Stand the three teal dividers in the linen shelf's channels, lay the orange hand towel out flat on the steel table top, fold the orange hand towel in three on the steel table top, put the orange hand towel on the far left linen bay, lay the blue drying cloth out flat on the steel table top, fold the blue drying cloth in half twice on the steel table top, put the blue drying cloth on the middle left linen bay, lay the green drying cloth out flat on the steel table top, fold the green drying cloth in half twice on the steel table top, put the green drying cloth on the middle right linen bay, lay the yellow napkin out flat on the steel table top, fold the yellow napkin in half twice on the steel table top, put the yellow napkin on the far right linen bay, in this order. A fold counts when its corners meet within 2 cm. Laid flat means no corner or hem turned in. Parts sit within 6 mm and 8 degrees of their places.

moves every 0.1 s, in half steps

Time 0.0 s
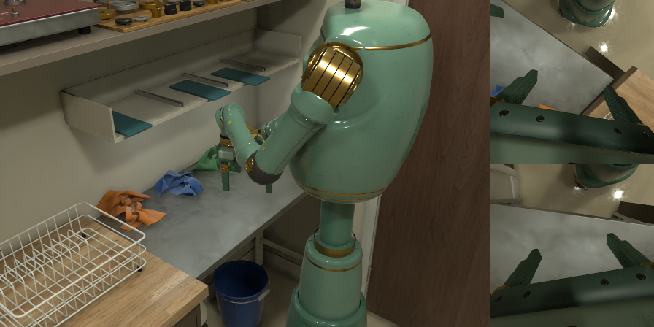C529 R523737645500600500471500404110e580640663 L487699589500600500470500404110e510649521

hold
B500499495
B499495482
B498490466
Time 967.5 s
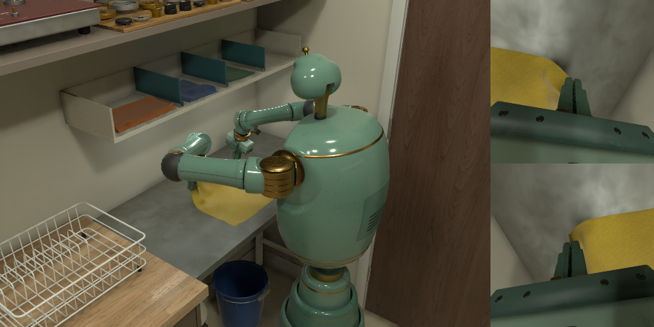C529 R487747709478596516576527441002e567693721 L445747656479596517424473559002e445679578

R519470485509500510500 L521470484509500510500
R521470484509500510500 L521470484509500510500
R525472483506500509500 L524470481507500511500
R526474481506500509500 L526472481506500509500
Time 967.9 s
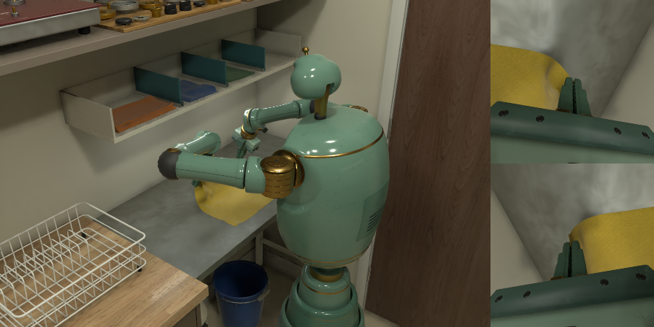C529 R492741706471593522573536442002e573690723 L450740653471593522427464557002e444675574

R526476481508500508500 L526474481506500509500
R526478479508500508500 L526476479506500509500
R528482478506500507500 L527480477506500507500
R527486477503500505500 L529486478504500507500
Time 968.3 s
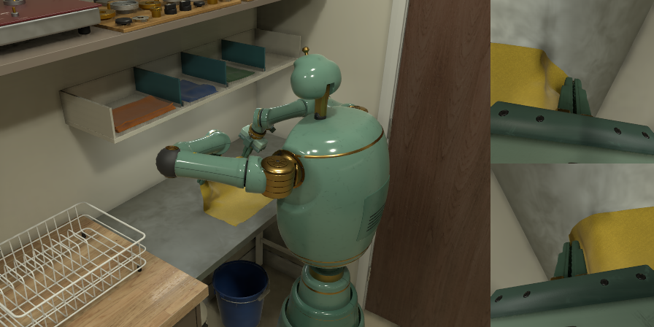C529 R497737701465590526571544445002e578689725 L456736648466590527429457555002e443671570

R527490477503500505500 L528490478503500505500
R526492479503500503500 L526494479503500503500
R522494482502500501500 L520496482
R515498488 L515498488500500502500
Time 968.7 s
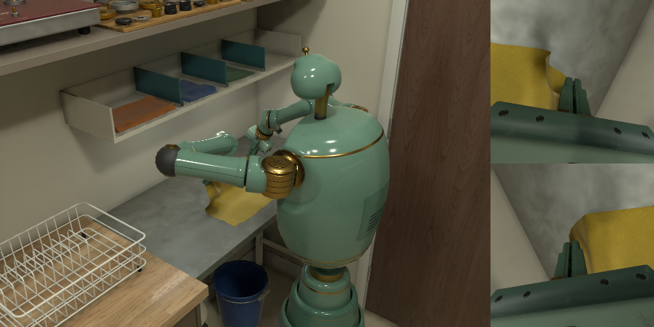C529 R502735697463588528570547446002e580688726 L461735645464589529430454554002e443669569

R509500494
hold
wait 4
L502498500
hold
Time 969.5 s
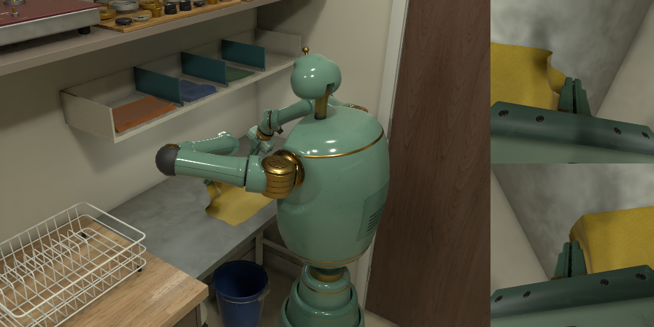C529 R503735697463589528570546446002e581688726 L461734644463588529430453555002e443669569

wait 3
L500500498
R500502500e501494498 Le502494500
Re503490495
Re505490495 L502500500e504492501
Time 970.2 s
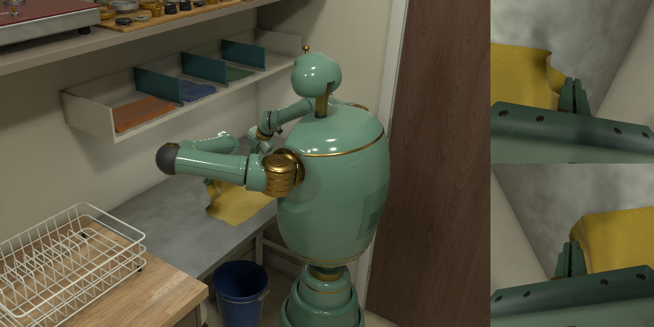C529 R503735697463589528570546446002e581687725 L461734644463588529430453555002e443668569

Re506490492 Le506492499
Re506486490 Le506490499
Re508482490 Le508488498
Re508482490 Le508486498
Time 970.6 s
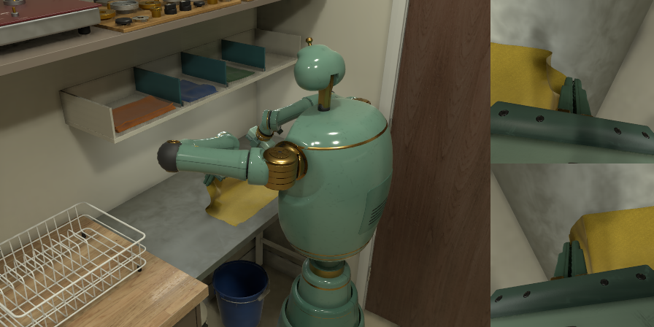C529 R503736697463589528570546445002e582684723 L461735644463589528430453555002e445666569

Re507480488 Le508484500
Re506480490 Le508486498
R501498498e506482490 Le508488498
Re504484491 Le508488498
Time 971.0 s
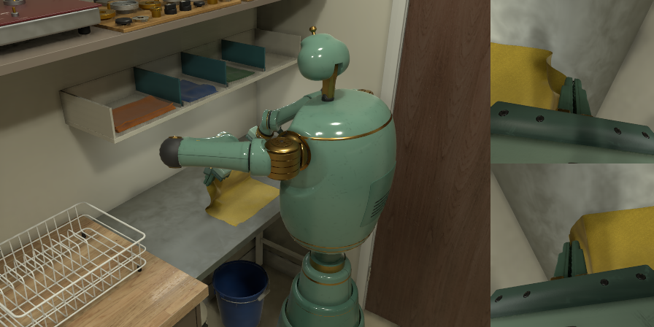C529 R503736697463589528570546446002e583679721 L461735644463589528430453555002e447663569

Re504486493 Le506490499
R502498500 L502498500
Re502494500 L502496500e502496500
hold
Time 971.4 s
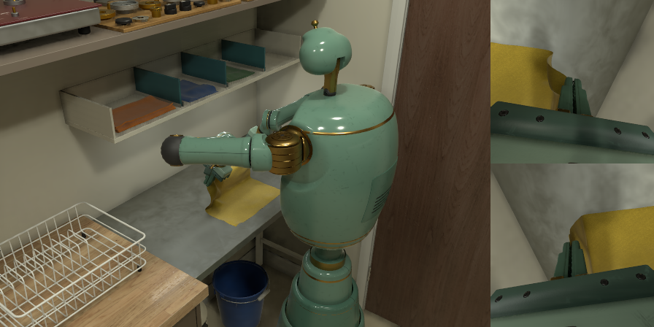C529 R503736697463589528570546446002e584677720 L461735644463588529430453555002e448661569

hold
hold
R500498500
hold
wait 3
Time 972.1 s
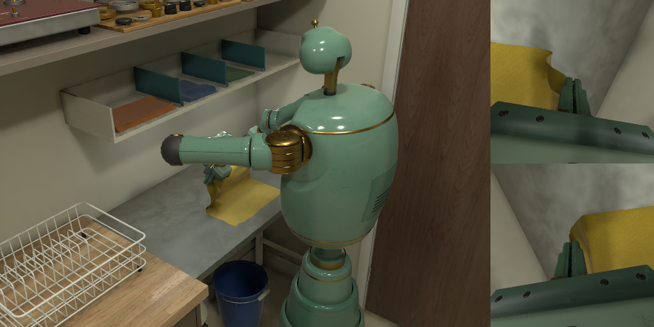C529 R503735697463589528570546446002e584677720 L461734644463588529430453555002e448661569

R505496497500500502500 L503498495
R512494491 L508498492
R517492487502500501500 L514500488502500501500
R520492482502500501500 L517502485503500503500
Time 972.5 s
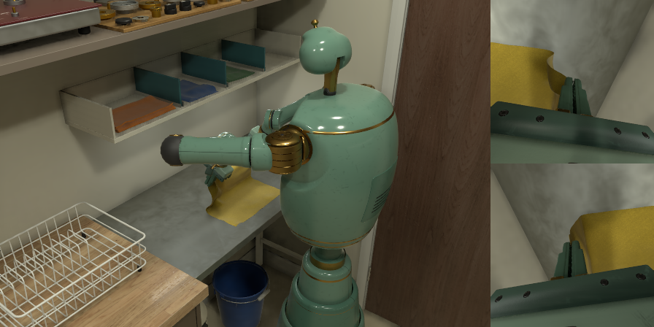C529 R505734695462588529569548446002e585677720 L463734643463588529431453554002e448661569

R524492481503500503500 L518504481
R526494481503500503500 L520504480503500503500
R524496481 L520506482503500503500
R522498482502502501500 L521508484503500503500
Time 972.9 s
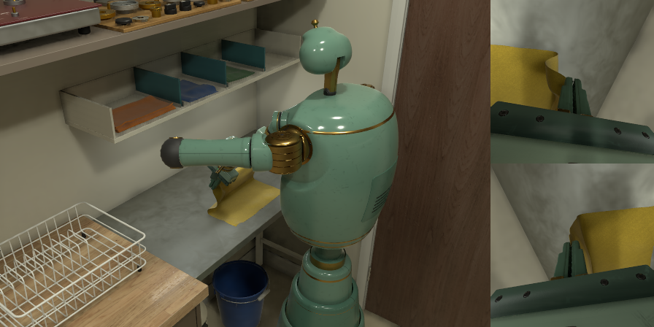C529 R510733691460587530568550447002e588677720 L467736639461587531432450553002e447663568

R521500484505502503500 L517508485
R519502485503500503500 L517510487502500501500
R519510485503500503500 L517514487501500504500
R517518487 L517518487501500504500
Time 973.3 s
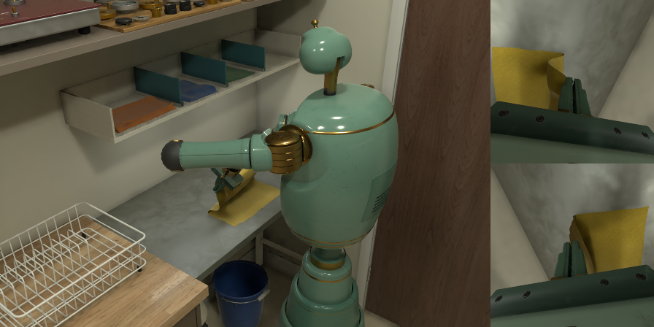C529 R515734688458585533567553448002e589679720 L471738636459585532433448553002e448665568

R516522490502500501500 L512518489503500503500
R514524490 L510520491
R511520493500500502500 L508516492500500502500
R507514496500500502500 L505512495
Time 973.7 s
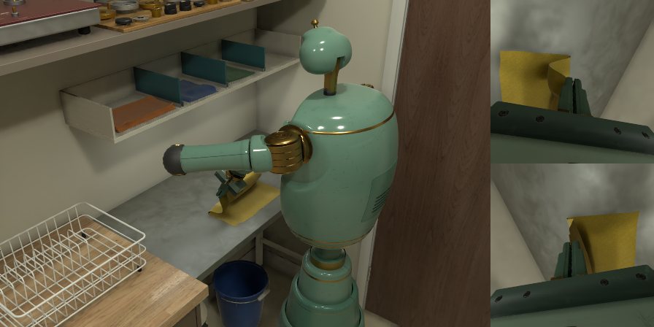C529 R517739686457584533566554448002e591683719 L473742634458584533434446552002e449669569

L503506497
R502502500
hold
hold
R500494502 L496494501
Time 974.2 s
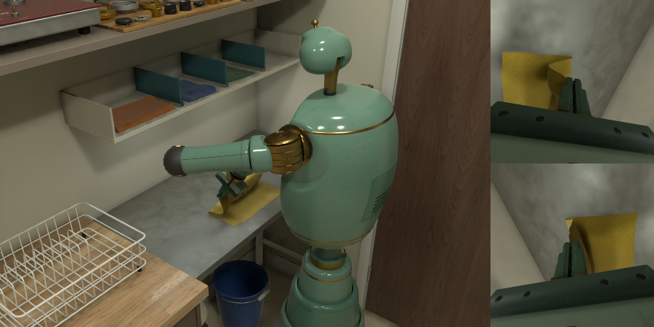C529 R518740686457584533566554448002e591683719 L474743634457584533434446552002e449670569

R497488503 L492488502
R493484506 L488484503
R489480507 L485480504
R486478510500500498500 L481476507
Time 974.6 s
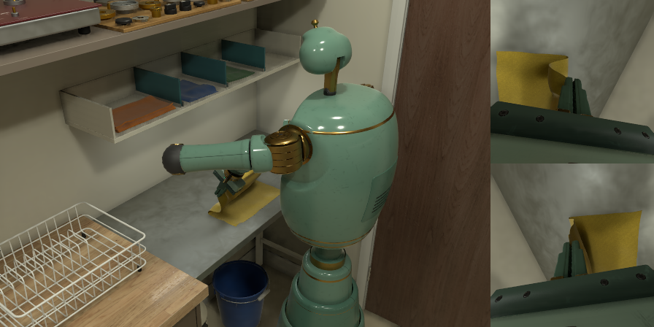C529 R516737687457584533566554448002e591682719 L471740635458584533434446552002e448667568

R485478512 L479474507500500498500
R485482512 L479480507
R483484513500500498500 L476482510498500499500
R483488515 L476486510
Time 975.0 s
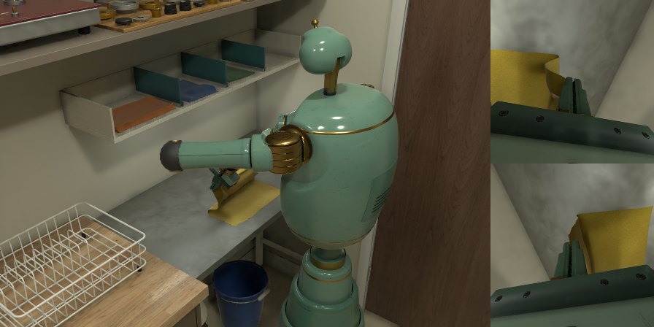C529 R513733689458585533567553448002e589679720 L467735637459585533433447553002e447663566

R482492517500500498500 L476488510498498499500e498482499
R482494517498500499500 L472488511e498482499
R482494517498502499500 L470490514498500499500
R482494519500502498500 L472492513
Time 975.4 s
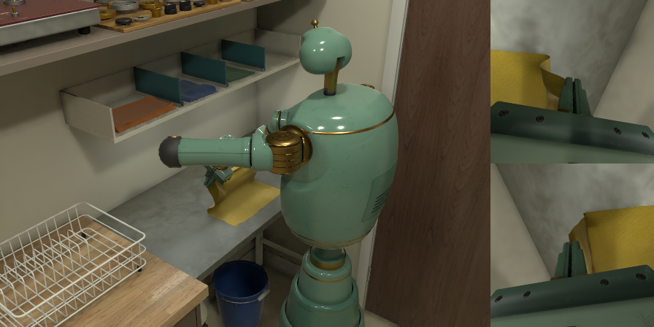C529 R508732693459586531567552447002e587677720 L461733640460586532432449553002e447660565

R484496517 L476492510
R489498513501500498500 L479496507500500498500
R494500510 L483498504
R498500507 L489500499498498500500
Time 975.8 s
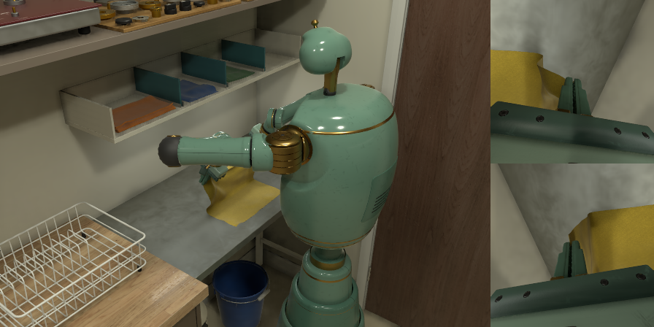C529 R505731695460586531568551447002e585677720 L457732642462587532432450554002e447659565

hold
hold
L497500497
hold
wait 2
